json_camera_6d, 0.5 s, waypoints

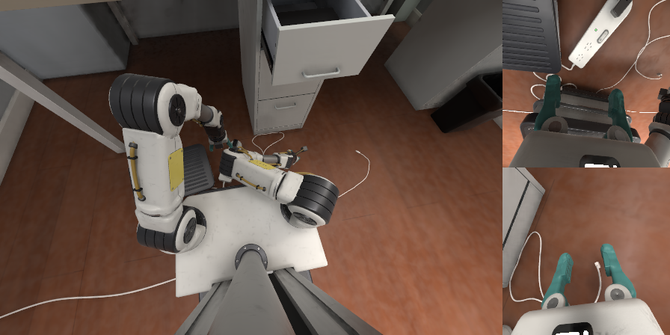R 243 -69 965, 43 -19 88, 70 69 -19, 43. L -137 -94 765, 0 39 92, 98 -16 7, 72. Camera 957, 0 -39 -92
{"right": {"position": [0.243, -0.069, 0.965], "rotation": [0.574, -0.696, -0.432, 0.696, 0.692, -0.191], "gripper": 0.043}, "left": {"position": [-0.137, -0.094, 0.765], "rotation": [-0.176, -0.908, 0.381, 0.984, -0.162, 0.069], "gripper": 0.072}}

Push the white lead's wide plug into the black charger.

{"right": {"position": [0.245, -0.067, 0.978], "rotation": [0.646, -0.758, 0.090, 0.754, 0.615, -0.231], "gripper": 0.043}, "left": {"position": [-0.136, -0.094, 0.765], "rotation": [-0.176, -0.908, 0.381, 0.984, -0.162, 0.069], "gripper": 0.072}}
